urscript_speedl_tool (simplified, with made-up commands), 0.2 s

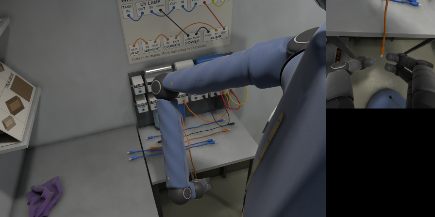R 62 1160 849, 6 76 65, 99 -14 8, 22, tips 0 -23 159, 15 21 160, -15 21 160. Base. Camera 1883, -6 61 79, 100 9 0

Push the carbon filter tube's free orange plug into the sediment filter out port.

speedl(in_tool([-0.020, 0.015, 0.050, -0.01, 0.00, -0.03]), a=5)
rq_move(220)
set_thumb([0.000, 0.000, 0.000])
set_index([0.000, 0.000, 0.000])
set_middle([0.000, 0.000, 0.000])
set_base([0.000, 0.000, 0.00])
